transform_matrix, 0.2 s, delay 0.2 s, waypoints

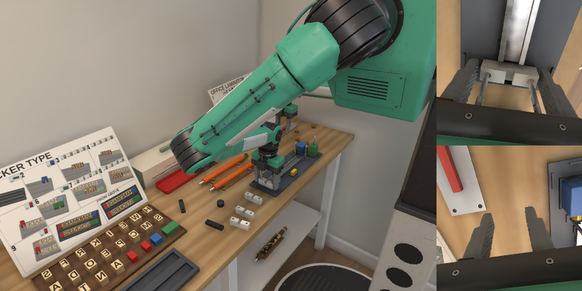R 478 -270 93, 0 -1 -100, -100 1 0, 39. L 353 42 30, 0 0 -100, -100 0 0, 73. Base. Camera -131 801 694, 60 -63 -49, -74 -67 -5
right matrix: -0.006 -1.000 -0.003 0.478 -1.000 0.006 -0.006 -0.270 0.006 0.003 -1.000 0.093; gripper: 0.039
left matrix: -0.004 -1.000 -0.005 0.353 -1.000 0.004 0.001 0.042 -0.001 0.005 -1.000 0.030; gripper: 0.073
base: 0.000 0.000 0.000

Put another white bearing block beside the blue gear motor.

right matrix: -0.005 -1.000 0.002 0.478 -1.000 0.005 -0.021 -0.270 0.021 -0.003 -1.000 0.093
left matrix: -0.003 -1.000 0.003 0.353 -1.000 0.003 0.005 0.043 -0.005 -0.003 -1.000 0.033
